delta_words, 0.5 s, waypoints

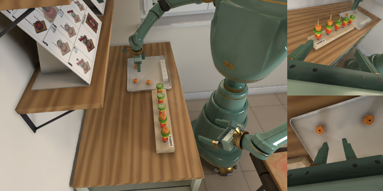R -87 869 1094, 0 100 0, -1 0 100, 38. L 232 747 502, -61 45 65, 73 0 68, 110. Camera 1719, -5 72 69, 100 6 0

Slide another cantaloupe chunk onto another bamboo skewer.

R left 27 down 35 away 111 ccw 3 L right 0
